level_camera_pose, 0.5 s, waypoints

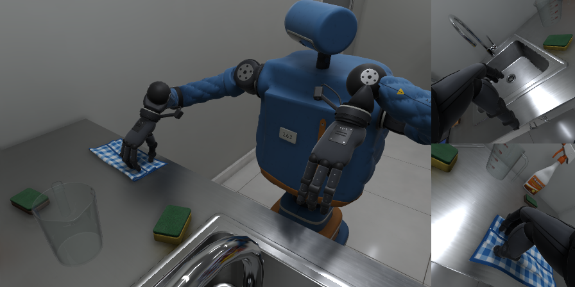R -229 541 808, 1 100 2, -67 2 -74, 36, tips 17 20 123, 26 73 125, 6 73 124, -15 72 121. L 209 396 502, 0 100 0, 63 0 78, 96, tips 17 13 122, 29 -106 123, 6 -107 125, -18 -107 121. Camera 563, 0 51 86, 100 1 0
R443635452501600502433502426036t500500500i500500500m500500500r500500500 L552599376500600500563500578096t500500500i500500500m500500500r500500500

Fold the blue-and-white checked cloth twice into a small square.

R443637452500600500433500426019t501514498i499491499m500494499r500494500 L552599375
